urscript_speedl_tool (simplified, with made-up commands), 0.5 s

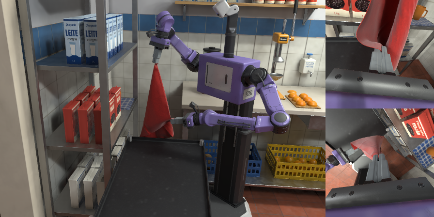R -29 317 1565, -21 98 -4, -82 -15 56, 2. L 73 634 1510, -91 25 33, 35 1 94, 2. Camera 1651, 1 35 94, 100 -3 0

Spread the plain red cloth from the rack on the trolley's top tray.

right: speedl(in_tool([-0.016, 0.058, -0.025, -0.25, 0.29, -0.59]), a=5)
right: rq_move(243)
left: speedl(in_tool([0.146, 0.011, -0.117, -0.23, -0.20, 0.08]), a=5)
left: rq_move(243)
